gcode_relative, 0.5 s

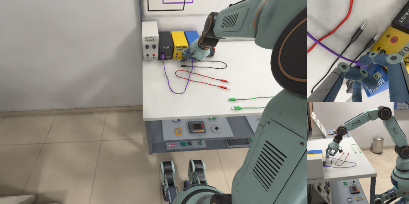R 611 -38 29, 47 1 -88, 88 2 47, 21, tips 0 27 99, 13 5 130, -13 5 130. Base. Camera 74 205 451, 55 -4 -84, -7 -100 0

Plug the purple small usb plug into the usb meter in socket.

G91 G1 X11.7 Y-4.2 Z-3.7 A0.0 B0.0 C0.0 S5.9
M100 (thumb) 0.0 0.7 0.9
